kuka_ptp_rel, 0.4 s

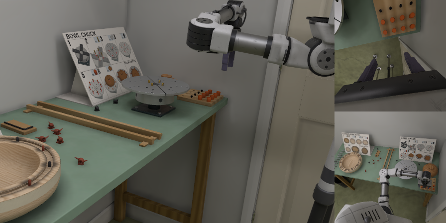R joints -20 93 78 114 -98 -99 85, 595 -267 180, 0 -3 -100, 1 -100 3, 75. Torso joints 668. Base. Camera 186 1188 468, 39 -86 -32, -90 -44 8

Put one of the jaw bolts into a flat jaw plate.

PTP_REL {A1 -0.32, A2 0.18, A3 -0.40, A4 0.70, A5 -0.22, A6 -0.09, A7 -0.43}
SET_base({forward 69.5, left -37.2, turn_left 0.00})
